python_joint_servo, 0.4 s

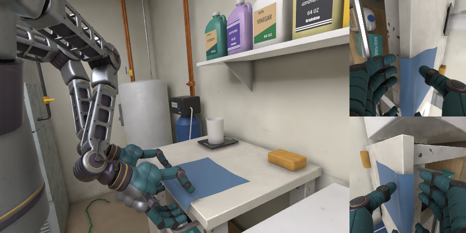R joints -8 106 -28 125 38 -79 -137, 403 -410 -4, 55 -56 -61, -43 43 -79, 65, tips 0 -48 232, 37 45 234, 0 45 234, -37 45 235. L joints -3 98 8 105 -14 -60 139, 559 -259 -1, 56 -57 -60, 43 -42 80, 65, tips 0 48 232, 37 -45 235, 0 -45 235, -37 -45 235. Torso joints 420. Camera -174 -634 424, 92 35 -18, 34 -94 -9
right.servo_j([-0.146, 1.844, -0.487, 2.178, 0.660, -1.379, -2.383])
right.gripper.move(0.065)
right.move_thumb(0.000, -0.048, 0.232)
right.move_index(0.037, 0.045, 0.234)
right.move_middle(0.000, 0.045, 0.234)
right.move_ring(-0.037, 0.045, 0.235)
left.servo_j([-0.048, 1.718, 0.132, 1.826, -0.250, -1.044, 2.424])
left.gripper.move(0.065)
left.move_thumb(0.000, 0.048, 0.232)
left.move_index(0.037, -0.045, 0.235)
left.move_middle(0.000, -0.045, 0.235)
left.move_ring(-0.037, -0.045, 0.235)
torso.move(0.420)

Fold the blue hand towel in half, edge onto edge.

right.servo_j([-0.147, 1.825, -0.507, 2.185, 0.640, -1.360, -2.380])
right.gripper.move(0.059)
right.move_thumb(0.000, -0.044, 0.231)
right.move_index(0.037, 0.043, 0.234)
right.move_middle(0.000, 0.043, 0.234)
right.move_ring(-0.037, 0.041, 0.234)
left.servo_j([-0.058, 1.706, 0.146, 1.816, -0.229, -1.016, 2.416])
left.gripper.move(0.062)
left.move_thumb(0.000, 0.046, 0.232)
left.move_index(0.037, -0.043, 0.235)
left.move_middle(0.000, -0.043, 0.235)
left.move_ring(-0.037, -0.043, 0.235)
